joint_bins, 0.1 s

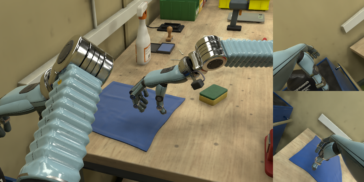R joints -9 87 26 129 64 -63 43, 466 -352 107, -2 0 -100, 100 -3 -2, 47, tips 16 54 128, 25 117 127, 6 117 127, -11 117 122, -27 120 106. L joints 94 37 -49 96 47 -98 66, 619 -16 228, 0 0 -100, -100 0 0, 108, tips 16 -23 126, 25 -155 127, 6 -155 127, -11 -156 122, -28 -156 103. Torso joints 352. Camera 235 366 605, 31 -81 -50, -94 -34 -4

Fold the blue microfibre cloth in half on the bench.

157 139 91 119 127 137 137 95 128 123 129 128 128 128 128 128 128 128 128 128 128 128 128 128 128 128 128 128 128 128 255 128 128 128 128 128 128 128 128 128 128 128 128 128 128 128 128
